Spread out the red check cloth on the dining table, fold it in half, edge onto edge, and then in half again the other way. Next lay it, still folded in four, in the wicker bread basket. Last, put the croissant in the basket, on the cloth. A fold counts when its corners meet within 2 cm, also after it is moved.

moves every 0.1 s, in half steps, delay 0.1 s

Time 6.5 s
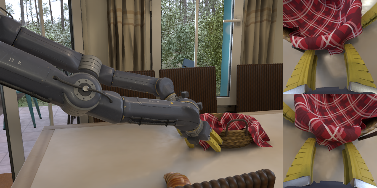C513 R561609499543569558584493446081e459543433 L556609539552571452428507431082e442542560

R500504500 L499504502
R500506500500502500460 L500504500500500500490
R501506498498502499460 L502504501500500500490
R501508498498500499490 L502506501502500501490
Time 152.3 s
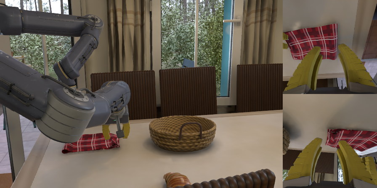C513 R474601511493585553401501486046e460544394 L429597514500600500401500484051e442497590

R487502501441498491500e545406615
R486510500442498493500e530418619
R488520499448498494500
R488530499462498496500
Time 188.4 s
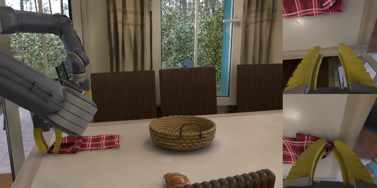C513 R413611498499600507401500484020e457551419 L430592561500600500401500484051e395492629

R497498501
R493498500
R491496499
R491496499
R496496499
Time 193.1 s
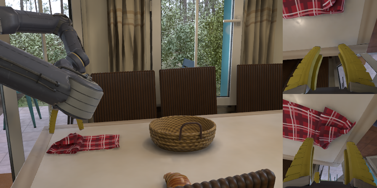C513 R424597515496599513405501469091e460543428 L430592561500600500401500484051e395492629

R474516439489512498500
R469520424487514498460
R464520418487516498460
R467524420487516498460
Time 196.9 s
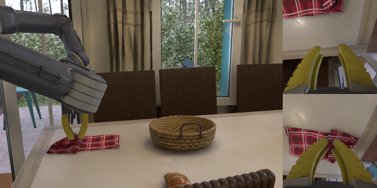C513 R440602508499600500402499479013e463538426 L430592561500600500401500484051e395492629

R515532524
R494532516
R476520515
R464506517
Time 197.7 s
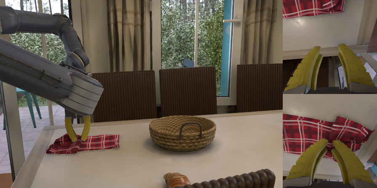C513 R434607517500600500402500480013e459542436 L430592561500600500401500484051e395492629

R452488525
R453488524
R451490523
R452492521
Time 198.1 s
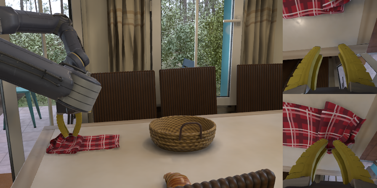C513 R425605522500600500402500480013e457542442 L430592561500600500401500484051e395492629

R460494516
R471496512
hold
hold
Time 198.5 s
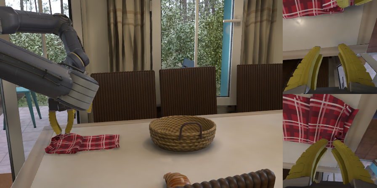C513 R417603525500600500402500480013e454543447 L430592561500600500401500484051e395492629

hold
hold
hold
R500500500
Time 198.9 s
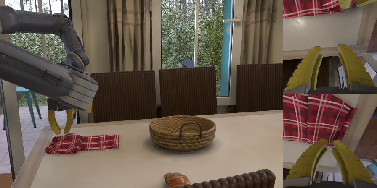C513 R417603526500600500402500480013e454543448 L430592561500600500401500484051e395492629

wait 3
R495494489500502500512
R491490477500504500534
R487486458500506500500
R485488444500508500539
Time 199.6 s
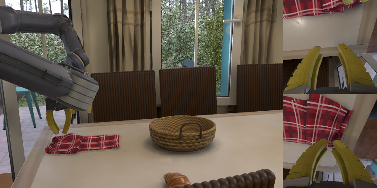C513 R416602523500600500402500481013e455543446 L430592561500600500401500484051e395492629

R486494431
R490504426500502500527
R493508435e515502450
R496508452
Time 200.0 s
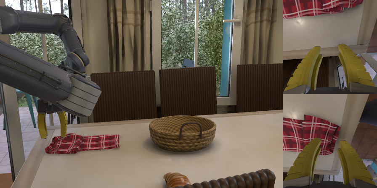C513 R413601509500600501401501484055e458544436 L430592561500600500401500484051e395492629

R499504473497500501500
hold
hold
hold
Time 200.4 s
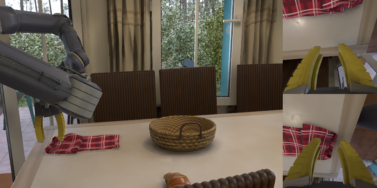C513 R412602504500600500401500484055e459544431 L430592561500600500401500484051e395492629

R498508496500500500495
R497516491500500500491
R495526487
R495532487
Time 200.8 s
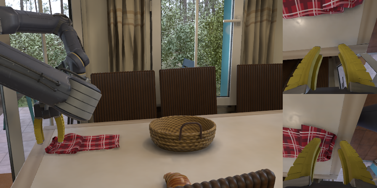C513 R412605502500600500401500484055e458546429 L430592561500600500401500484051e395492629

R495532489
R498526496
R500520500
R498514499
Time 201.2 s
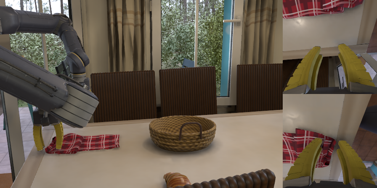C513 R411610501500600500401500484047e457549428 L430592561500600500401500484051e395492629

R497506498
R494502498
R493498500
R491494499
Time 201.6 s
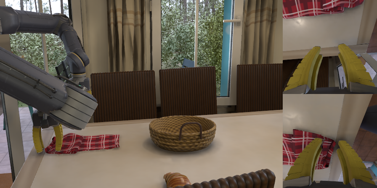C513 R410611501500600500401500484047e456550427 L430592561500600500401500484051e395492629

R491492499
R493494500
R493494500
R491494499
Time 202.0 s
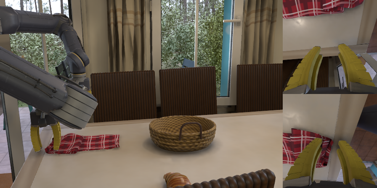C513 R409610501500600500401500484047e456550428 L430592561500600500401500484051e395492629

hold
hold
hold
R497500501500500500491
R496498499500500500483
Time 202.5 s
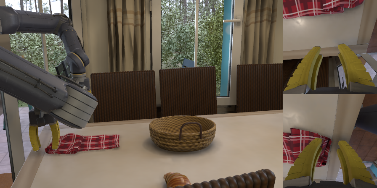C513 R408609500500600500401500484047e456550429 L430592561500600500401500484051e395492629

hold
R500500500
hold
R500502500500500500492
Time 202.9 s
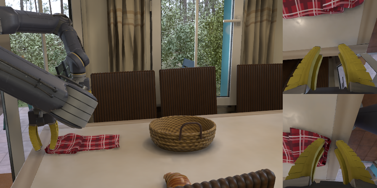C513 R407609500500600500401500484031e456550429 L430592561500600500401500484051e395492629

R500504500
R502506501
R504508501
R504508501
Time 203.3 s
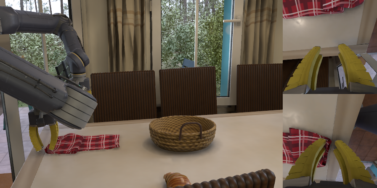C513 R408610501500600500401500484025e455550429 L430592561500600500401500484051e395492629

R503508499
R500506500
R500504500
hold
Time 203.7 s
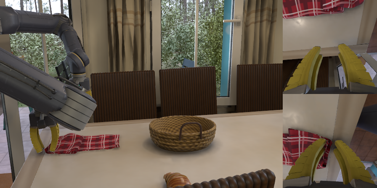C513 R408612501500600500401500484025e455551428 L430592561500600500401500484051e395492629

hold
hold
R500500500500500500491
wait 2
R502500501
hold
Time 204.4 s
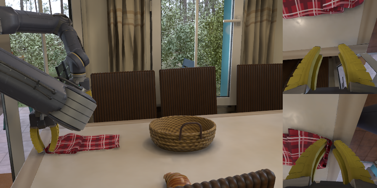C513 R408612501500600500401500484018e455551428 L430592561500600500401500484051e395492629

hold
R500500500500500500492
R503500499
R504500501500500500495
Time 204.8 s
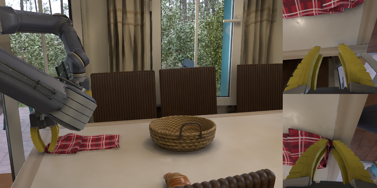C513 R408612501500600500401500484011e455551428 L430592561500600500401500484051e395492629

R504500501
R504500501
R504500501
R504500501
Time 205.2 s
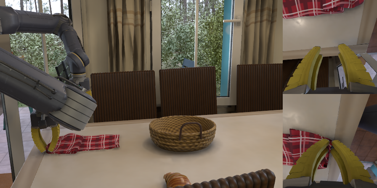C513 R409612501500600500401500484006e455551428 L430592561500600500401500484051e395492629

R504500501
hold
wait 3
R500498500
hold
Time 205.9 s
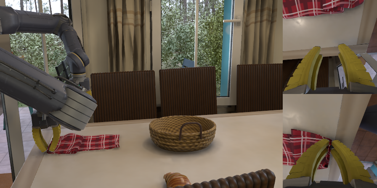C513 R410612501500600500401500484006e456551428 L430592561500600500401500484051e395492629

hold
hold
R500500500500500500504
hold
hold
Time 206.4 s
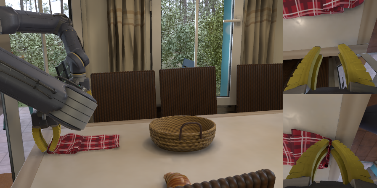C513 R410611501500600500401500484006e456550428 L430592561500600500401500484051e395492629

hold
R500500500500500500494
R500500500500500500494
R500500500500500500494
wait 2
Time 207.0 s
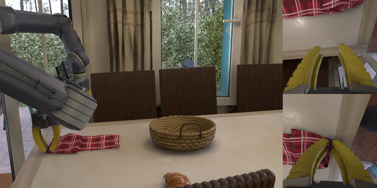C513 R410611501500600500401500484003e456550428 L430592561500600500401500484051e395492629

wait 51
R500502500500500500505
R500502500500500500495
hold
hold
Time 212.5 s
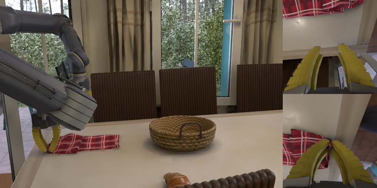C513 R410612501500600500401500484007e456551428 L430592561500600500401500484051e395492629

hold
hold
hold
hold
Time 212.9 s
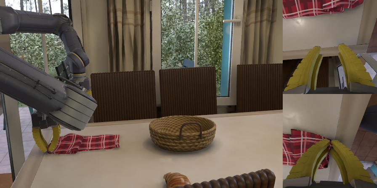C513 R410612501500600500401500484001e456551428 L430592561500600500401500484051e395492629

hold
hold
hold
hold
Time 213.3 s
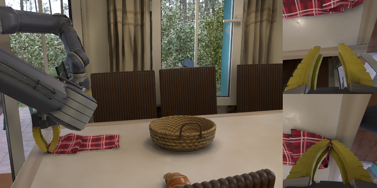C513 R410612501500600500401500484001e456551428 L430592561500600500401500484051e395492629

hold
hold
hold
hold
hold
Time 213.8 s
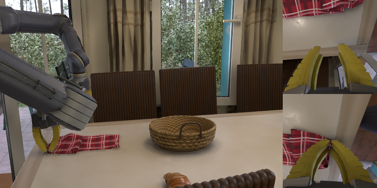C513 R410612501500600500401500484001e456551428 L430592561500600500401500484051e395492629

hold
hold
hold
hold
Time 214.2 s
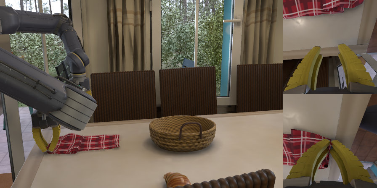C513 R410612501500600500401500484001e456551428 L430592561500600500401500484051e395492629

hold
hold
hold
hold
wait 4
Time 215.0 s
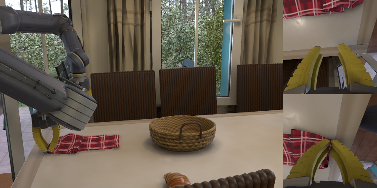C513 R410612501500600500401500484001e456551428 L430592561500600500401500484051e395492629

hold
hold
hold
hold
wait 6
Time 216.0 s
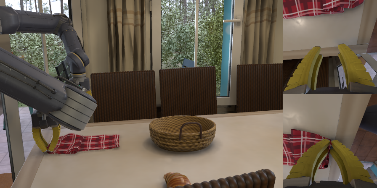C513 R410612501500600500401500484001e456551428 L430592561500600500401500484051e395492629

hold
hold
hold
hold
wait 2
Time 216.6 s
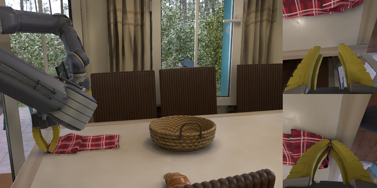C513 R410612501500600500401500484001e456551428 L430592561500600500401500484051e395492629

hold
hold
hold
hold
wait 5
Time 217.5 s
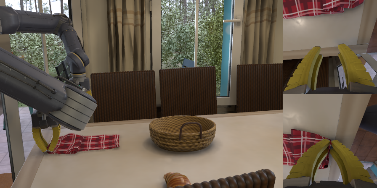C513 R410612501500600500401500484001e456551428 L430592561500600500401500484051e395492629

hold
hold
hold
hold
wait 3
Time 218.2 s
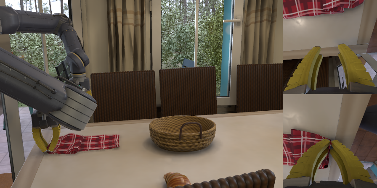C513 R410612501500600500401500484001e456551428 L430592561500600500401500484051e395492629

hold
hold
hold
hold
hold
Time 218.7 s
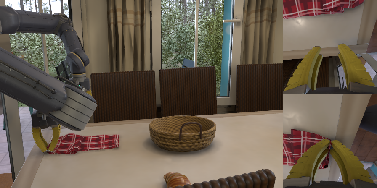C513 R410612501500600500401500484001e456551428 L430592561500600500401500484051e395492629

hold
hold
hold
hold
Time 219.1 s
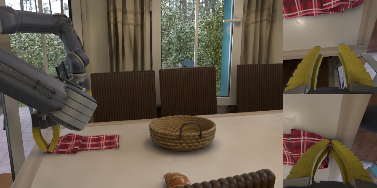C513 R410612501500600500401500484001e456551428 L430592561500600500401500484051e395492629

hold
hold
hold
hold
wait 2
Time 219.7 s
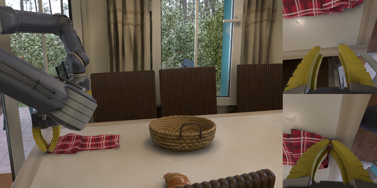C513 R410612501500600500401500484001e456551428 L430592561500600500401500484051e395492629

hold
hold
hold
hold
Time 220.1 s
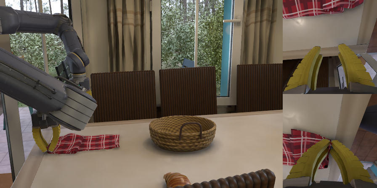C513 R410612501500600500401500484001e456551428 L430592561500600500401500484051e395492629

hold
hold
hold
hold
hold
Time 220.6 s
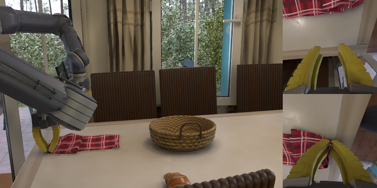C513 R410612501500600500401500484001e456551428 L430592561500600500401500484051e395492629

hold
hold
hold
hold
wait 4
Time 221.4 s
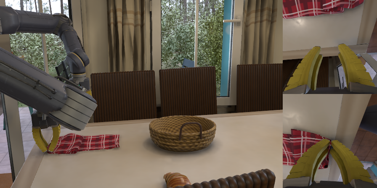C513 R410612501500600500401500484001e456551428 L430592561500600500401500484051e395492629

hold
R500494500 L499494502500490500500
R500486500 L499488504500480500503
R502474501 L499480509500462500500
R504464501 L498472511500446500505
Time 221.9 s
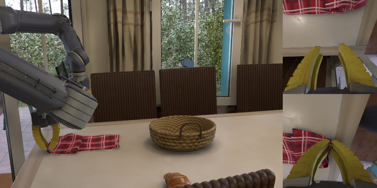C513 R410610501500600500401500484001e456550428 L430590562500600500403500475051e394492630

R506458502 L497468508497434501500
R506458502 L497468505495428504500
R506458502 L496470502492424504500e469498510
R507458500 L496470499491422506504e470496509
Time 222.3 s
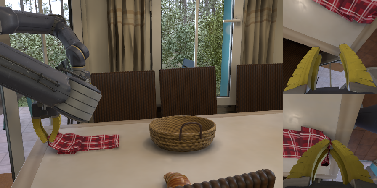C513 R411601501500600500401500484001e459545429 L429584564499600497426497433057e387492632

R509456501 L496470495491420506500
R508458503 L496472495491420506500
R506458502 L494472494489420505500
R506458502 L493470496488420507503
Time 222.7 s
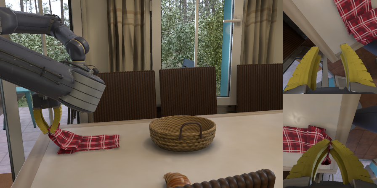C513 R413593501500600500401500484001e462540430 L428578563499599490474490404062e381492634

R509460501 L494472494487422508500
R509462501 L493474488487424513500
R509464501 L490474479482426519500e478496504
R509468501 L487476469476428525505e481496504
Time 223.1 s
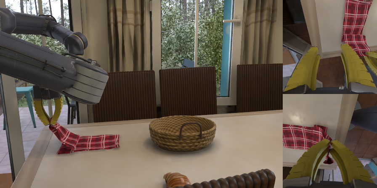C513 R414583501500600500401500484001e465533432 L426571560499598479536480409066e372493636

R511472502 L486476464471430529500
R511474502 L485478461470432530500
R511472502 L484478460469432532500
R509472501 L485478461469432532505
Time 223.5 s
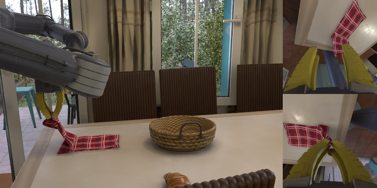C513 R416578502500600500401500484001e466529432 L423566552494590458578478442072e367493637

R509472501 L485476461467432531500
R511474502 L486476459467434531500
R511474502 L485478461470436530500
R509476501 L487480465471440529500
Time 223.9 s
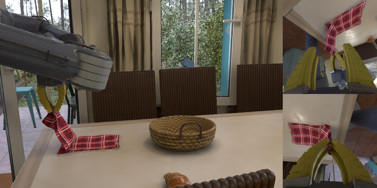C513 R418573502500600500401500484001e467526432 L421562545499580440598488483078e361494638

R506482502 L491484474478452522500
R504488501 L493488481484468513503
L497494491491484506500
R502498501
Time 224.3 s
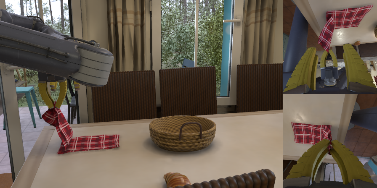C513 R419569502500600500401500484001e468523432 L419559540509571430599502514078e354494638

L500500500
hold
hold
hold
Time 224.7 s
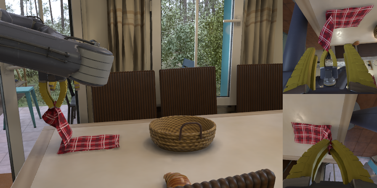C513 R420569503500600500401500484001e468523433 L419559540509571430599502515082e353494638

hold
hold
hold
hold
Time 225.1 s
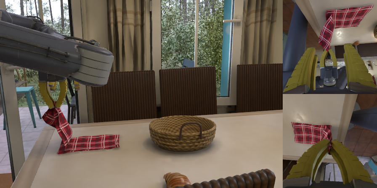C513 R420569503500600500401500484001e468523433 L419559540509571430599502515082e353494638

hold
hold
hold
hold
